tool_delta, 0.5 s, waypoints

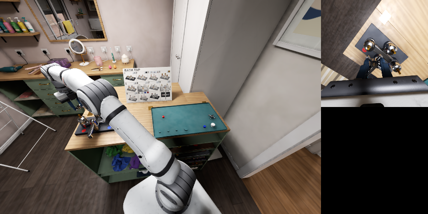R -508 455 497, 2 100 -1, 59 0 81, 30. Base. Head -31 43. Camera 657, 0 68 74, 100 0 0

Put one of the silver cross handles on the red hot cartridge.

R524480535500501500491 B500500500 E501500
